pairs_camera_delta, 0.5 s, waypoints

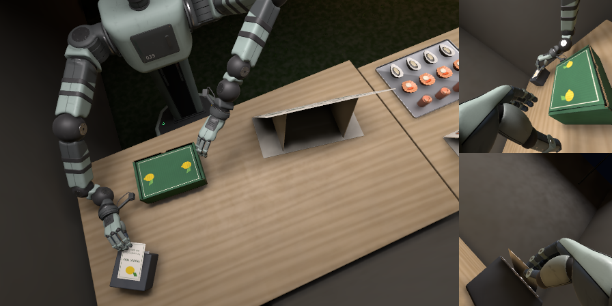R -336 305 827, 50 85 15, 20 5 -98, 0, tips 13 34 104, 18 44 105, 4 43 106, -10 41 102. L -78 -31 853, -8 56 83, 52 -69 51, 70, tips 13 2 105, 18 -80 106, 4 -81 105, -11 -81 102. Base. Camera 1732, -6 -36 -93

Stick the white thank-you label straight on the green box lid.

R: position x=-1 y=-1 z=-10 rotation rx=+0.1 ry=+0.0 rz=+0.0 thumb thumb_x=+1 thumb_y=+10 thumb_z=-4 index index_x=+0 index_y=-4 index_z=-2 middle middle_x=-1 middle_y=-4 middle_z=-1 ring ring_x=+0 ring_y=-2 ring_z=-2 | L: position x=+0 y=+0 z=+0 grip=-1 thumb thumb_x=+0 thumb_y=-1 thumb_z=+0 index index_x=+0 index_y=+1 index_z=+0 middle middle_x=+0 middle_y=+0 middle_z=+0 ring ring_x=+0 ring_y=+1 ring_z=+0 | base forward=+0 left=+0 turn_left=+0.0
